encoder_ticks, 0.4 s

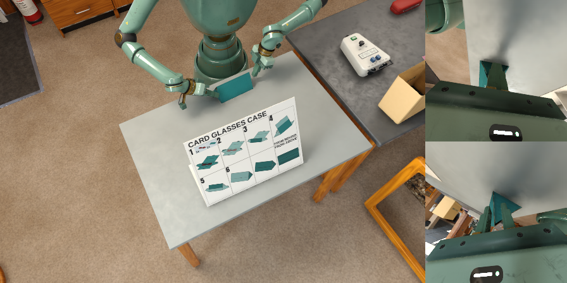R joints 4 49 -19 105 107 -67 -100, 386 -223 47, 19 73 -66, -75 -33 -58, 22. L joints 53 23 -78 106 79 -87 12, 371 -8 47, 0 -34 -94, 100 1 0, 0. Torso joints 324. Base. Camera 1178 -553 1201, -45 17 -88, 45 89 -6
2088,2604,1836,3245,3267,1288,907,22,2646,2314,1159,3249,2942,1055,2188,0,324,0,0,2048

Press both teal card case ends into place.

2076,2630,1856,3242,3302,1281,893,22,2655,2346,1164,3286,2963,1045,2195,0,324,0,0,2048
